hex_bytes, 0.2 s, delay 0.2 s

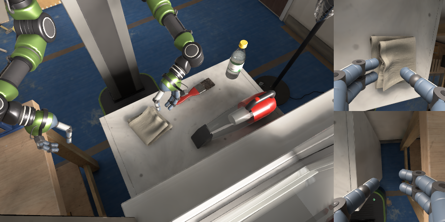R -405 681 235, 15 95 -27, -87 0 -49, 30, tips 0 -24 146, 12 23 147, -12 23 147. L -47 745 408, -28 86 -42, -75 -47 -46, 32, tips 0 25 145, 12 -24 146, -12 -24 146. Camera 1633, -4 89 46, 100 5 0

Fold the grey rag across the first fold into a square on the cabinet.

800800800800800800C4080080080080080080080080080087D86784C9167FD7F9BE6800800800800800800800800800
